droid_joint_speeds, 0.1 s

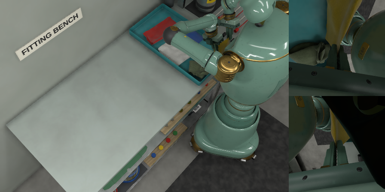R joints 99 51 -102 137 130 -87 20, 290 -146 919, -41 19 -89, 90 -2 -43, 4. L joints 103 8 -106 113 134 -80 28, 296 -21 900, -43 -3 -90, -90 2 43, 3. Torso joints 287. Base. Camera -146 1097 2330, 33 -37 -87, -74 -68 1

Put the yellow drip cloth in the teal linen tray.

[-0.05, -0.01, -0.01, -0.02, -0.06, 0.02, -0.01, 0.94, -0.07, -0.02, -0.04, -0.05, -0.07, 0.02, -0.03, 0.95, 0.000, 0.000, 0.000, 0.00]
